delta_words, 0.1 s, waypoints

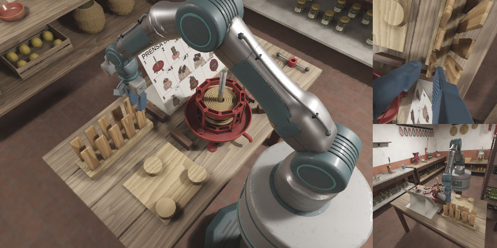R -196 838 657, 0 100 0, -75 0 66, 26. Base. Camera 1029, 0 83 55, 100 1 0

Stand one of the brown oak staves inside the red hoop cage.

R down 8 B500501500
